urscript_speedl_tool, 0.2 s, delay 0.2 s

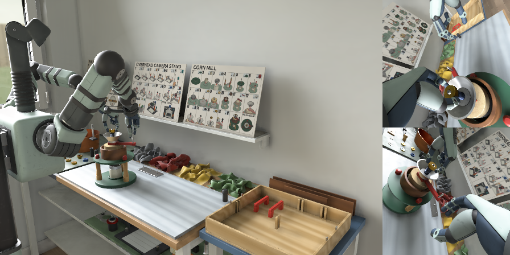R -261 374 1350, 0 100 0, 2 0 100, 39, tips 13 13 105, 20 65 106, 5 65 105, -8 34 55. L -378 389 1481, 0 100 0, -100 0 1, 15, tips 14 -21 105, 12 -60 105, 6 -38 53, -8 -36 47. Base. Camera 657, 0 25 97, 100 1 0

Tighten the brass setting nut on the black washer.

speedl(in_tool([0.000, 0.000, 0.000, 0.00, 0.00, 0.00]), a=5) # right
rq_move(131) # right
set_thumb([0.000, 0.000, 0.000]) # right
set_index([0.000, 0.000, 0.000]) # right
set_middle([0.000, 0.000, 0.000]) # right
set_ring([0.000, 0.000, 0.000]) # right
speedl(in_tool([0.000, 0.000, 0.000, 0.00, 0.00, 0.00]), a=5) # left
rq_move(156) # left
set_thumb([0.000, 0.000, 0.002]) # left
set_index([-0.001, -0.006, 0.000]) # left
set_middle([-0.002, -0.001, 0.012]) # left
set_ring([0.000, 0.003, 0.011]) # left
set_base([0.000, 0.000, 0.00])
